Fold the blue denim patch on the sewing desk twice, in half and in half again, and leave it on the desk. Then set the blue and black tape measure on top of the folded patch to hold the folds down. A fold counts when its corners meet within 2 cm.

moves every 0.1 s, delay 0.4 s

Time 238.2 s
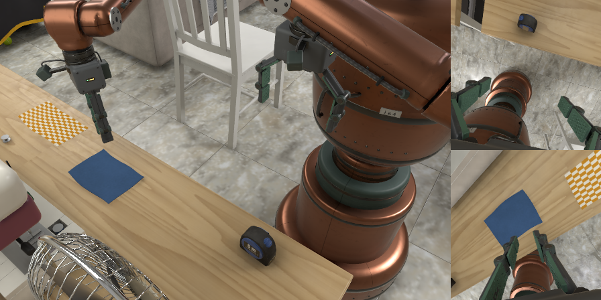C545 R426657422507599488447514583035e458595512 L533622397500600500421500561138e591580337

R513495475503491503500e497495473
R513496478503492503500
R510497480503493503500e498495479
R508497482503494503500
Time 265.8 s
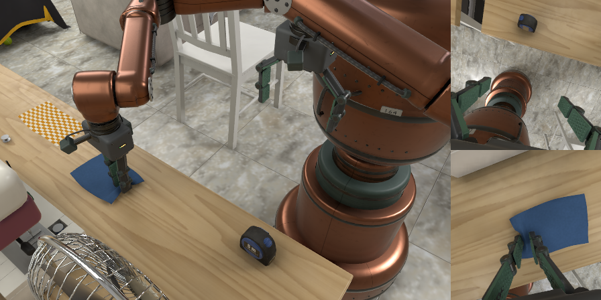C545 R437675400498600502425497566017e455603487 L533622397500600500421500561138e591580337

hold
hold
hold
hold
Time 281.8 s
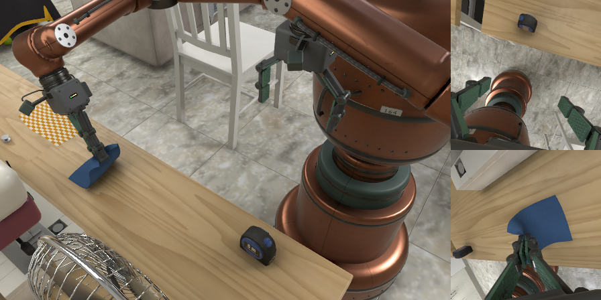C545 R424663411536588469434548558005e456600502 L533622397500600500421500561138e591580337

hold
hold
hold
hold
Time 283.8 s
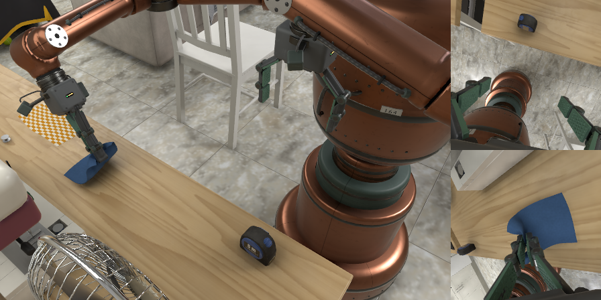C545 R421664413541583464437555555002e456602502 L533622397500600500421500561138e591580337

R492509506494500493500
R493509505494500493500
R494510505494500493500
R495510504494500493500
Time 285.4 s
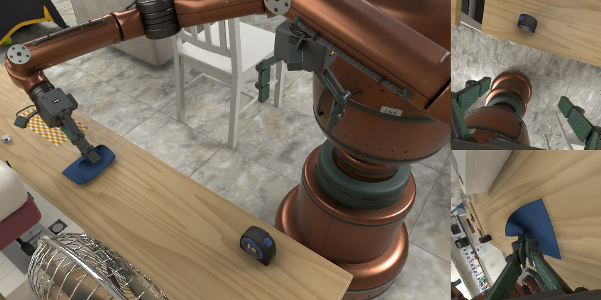C545 R415673419559562448453578541004e456614488 L533622397500600500421500561138e591580337

hold
hold
hold
hold
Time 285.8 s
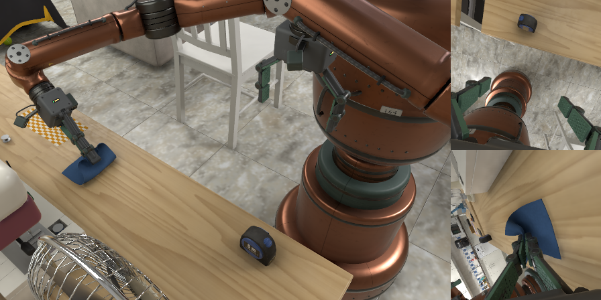C545 R415673419559562448453578541003e456614488 L533622397500600500421500561138e591580337

hold
hold
hold
hold
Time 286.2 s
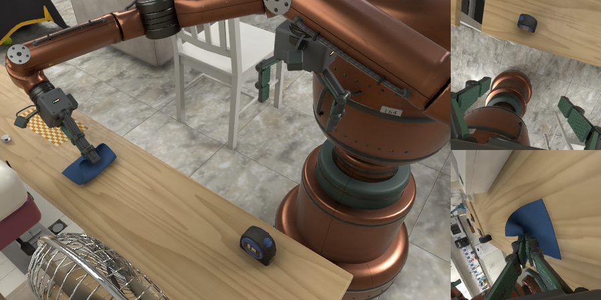C545 R415673419559562448453578541005e456614488 L533622397500600500421500561138e591580337

hold
hold
hold
hold
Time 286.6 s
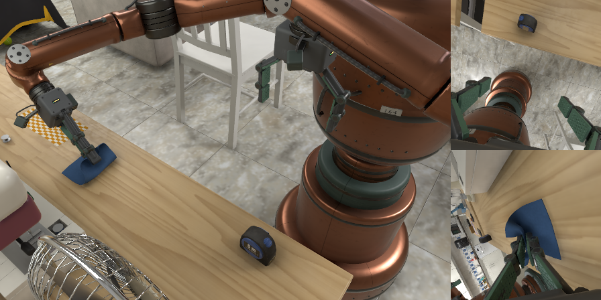C545 R415673419559562448453578541001e456614489 L533622397500600500421500561138e591580337

hold
hold
hold
hold
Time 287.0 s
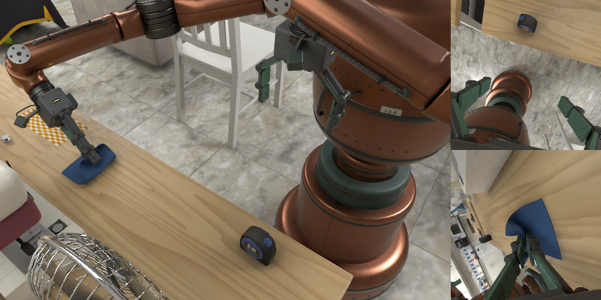C545 R415673419559562448453579541001e456614488 L533622397500600500421500561138e591580337

hold
hold
hold
hold
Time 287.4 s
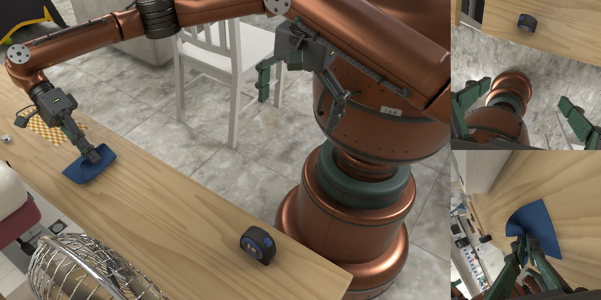C545 R415673419559562448453579541001e457614488 L533622397500600500421500561138e591580337

hold
hold
hold
hold
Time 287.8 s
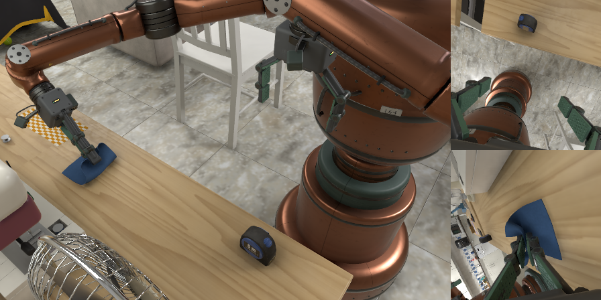C545 R415673419559562448453579541001e456614488 L533622397500600500421500561138e591580337

hold
hold
hold
hold
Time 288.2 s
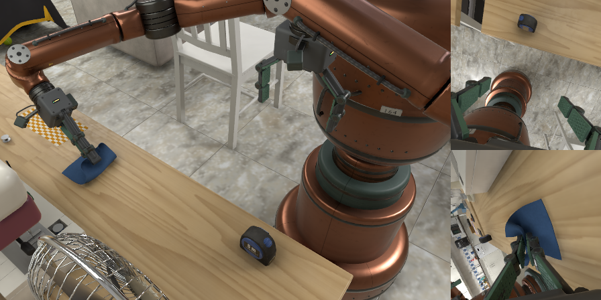C545 R415673419559562448453579541001e456614488 L533622397500600500421500561138e591580337

hold
hold
hold
hold
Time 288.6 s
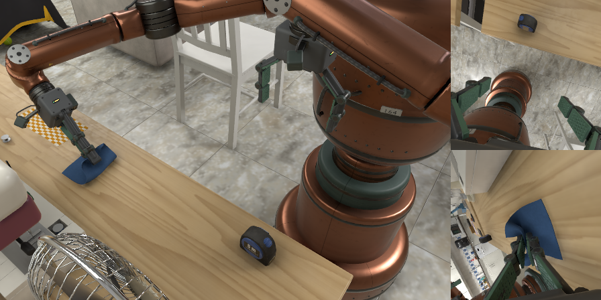C545 R415673419559562448453579541001e456614488 L533622397500600500421500561138e591580337

hold
hold
hold
hold
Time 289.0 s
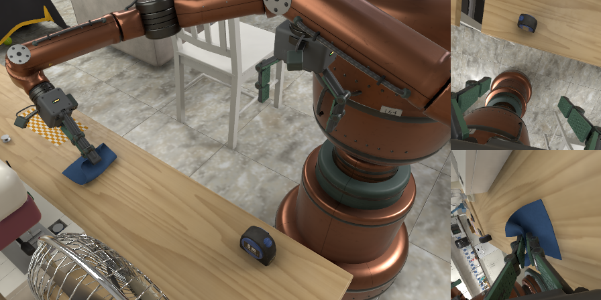C545 R415673419559562448453579541001e456614488 L533622397500600500421500561138e591580337

hold
hold
R501500500
hold
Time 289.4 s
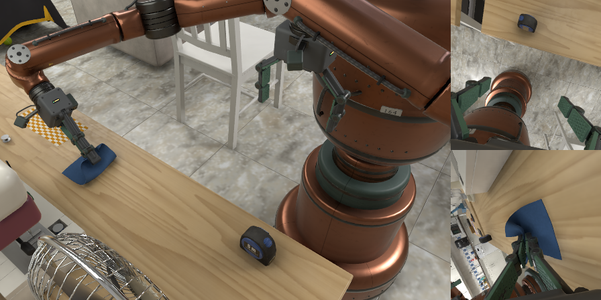C545 R415673419559562448453578541003e456614488 L533622397500600500421500561138e591580337

hold
R501499500
hold
hold
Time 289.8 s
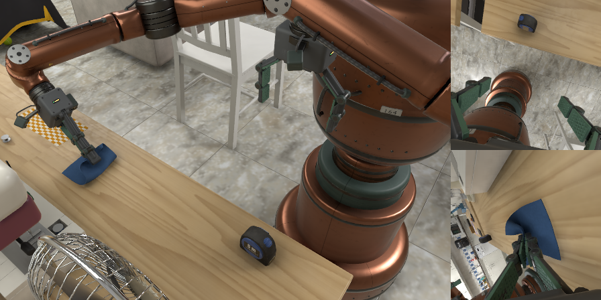C545 R415674419559562448453578541004e456614488 L533622397500600500421500561138e591580337

hold
hold
hold
hold
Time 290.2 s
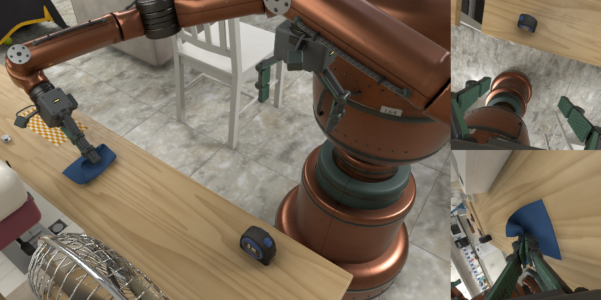C545 R415673419559562448453578541002e456614489 L533622397500600500421500561138e591580337

hold
hold
hold
hold
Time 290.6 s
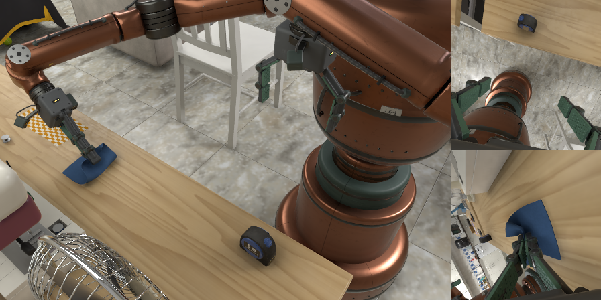C545 R415673419559562448453579541004e456614489 L533622397500600500421500561138e591580337

hold
hold
hold
hold
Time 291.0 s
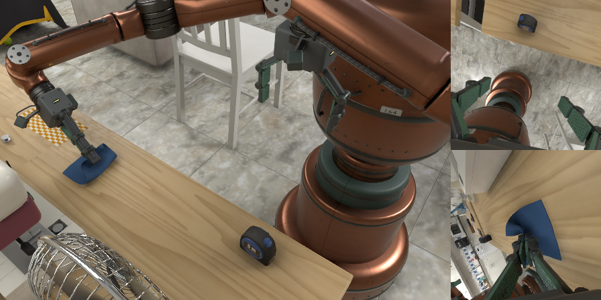C545 R415673419559562448453579541002e456614489 L533622397500600500421500561138e591580337

hold
hold
hold
hold
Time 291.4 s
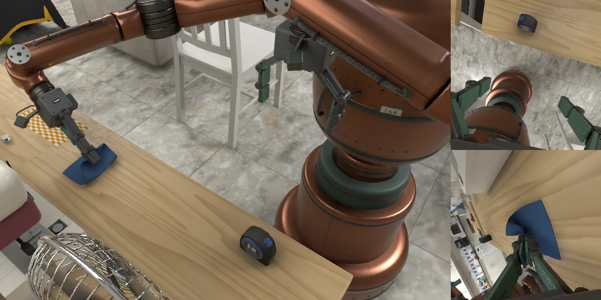C545 R415673419559562448453578541002e456614488 L533622397500600500421500561138e591580337

hold
hold
hold
hold
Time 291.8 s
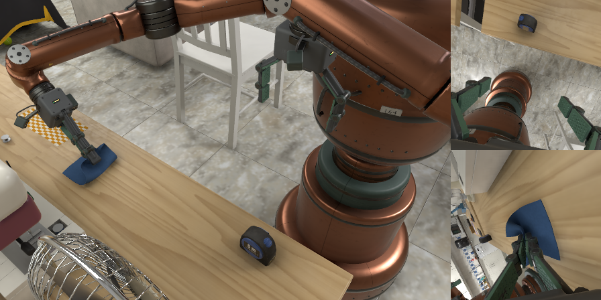C545 R415673419559562448453578541003e456614488 L533622397500600500421500561138e591580337

hold
hold
hold
hold
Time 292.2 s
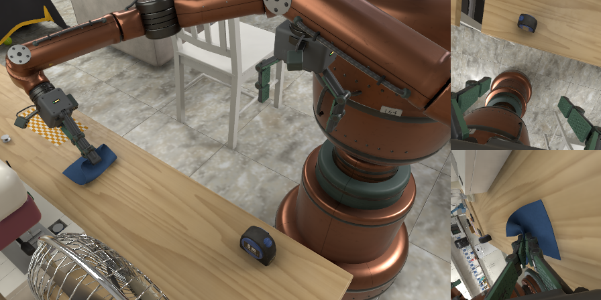C545 R415674419559562448453578541003e456614489 L533622397500600500421500561138e591580337

hold
hold
hold
hold
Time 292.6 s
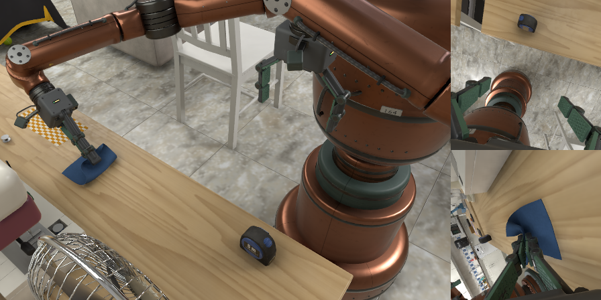C545 R415674419559562448453578541003e456614489 L533622397500600500421500561138e591580337

hold
hold
hold
hold
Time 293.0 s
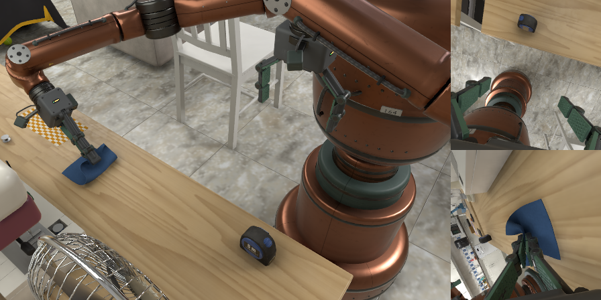C545 R415673419559562448453578541003e456614489 L533622397500600500421500561138e591580337

R501500500
hold
hold
hold
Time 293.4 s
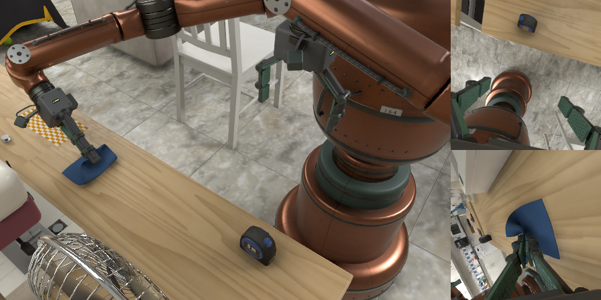C545 R415673419559562448453578541003e456614489 L533622397500600500421500561138e591580337

hold
R500496499498500498500
R498492499497499496500
R496489498495498495500
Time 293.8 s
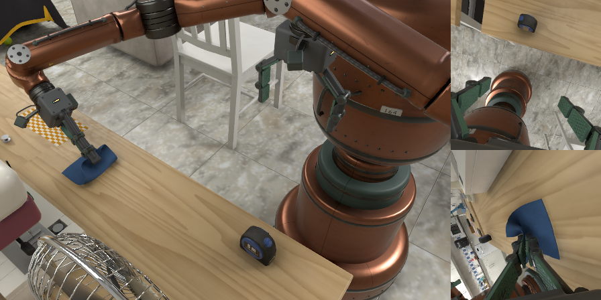C545 R415673419559562448453578541004e456614489 L533622397500600500421500561138e591580337

R499490498496498495500
R502494498497499496500
hold
hold
